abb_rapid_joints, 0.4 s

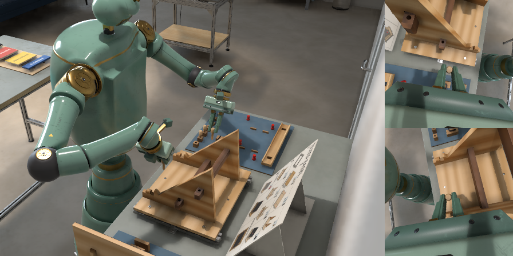R joints 52 75 -56 135 113 -77 -8, 333 -207 173, 6 50 -87, 99 -11 1, 14. L joints 47 24 -40 105 112 -120 2, 434 59 153, -6 -50 -87, -99 11 1, 14. Torso joints 386. Base. Camera 753 -1193 1037, -25 79 -56, 95 32 2
T_ROB_R: MoveAbsJ [51.9,74.8,-55.8,135.2,113.0,-76.8,-8.1], vmax, fine, tool0;
T_ROB_R: g_MoveTo 14.5;
T_ROB_L: MoveAbsJ [47.2,23.5,-39.9,105.1,111.6,-120.1,2.0], vmax, fine, tool0;
T_ROB_L: g_MoveTo 14.5;
Set_torso [385.8];
Set_base [0.0,0.0,0.0];

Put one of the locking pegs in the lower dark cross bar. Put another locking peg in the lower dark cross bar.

T_ROB_R: MoveAbsJ [48.6,85.0,-53.7,125.4,124.9,-74.8,-29.6], vmax, fine, tool0;
T_ROB_R: g_MoveTo 0.4;
T_ROB_L: MoveAbsJ [50.8,14.9,-42.3,97.2,106.8,-119.5,2.0], vmax, fine, tool0;
T_ROB_L: g_MoveTo 0.0;
Set_base [0.0,0.2,0.0];
